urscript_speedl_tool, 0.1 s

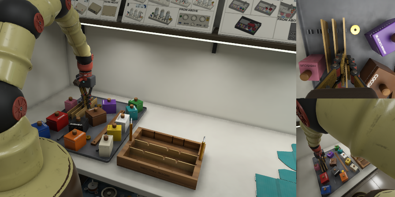R -299 636 1147, -1 100 0, 95 1 -32, 3. Base. Camera 1545, 3 45 89, 100 -6 0

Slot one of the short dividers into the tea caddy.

speedl(in_tool([0.000, 0.000, -0.020, 0.00, 0.00, 0.00]), a=5)
rq_move(255)
set_base([0.000, 0.000, 0.00])
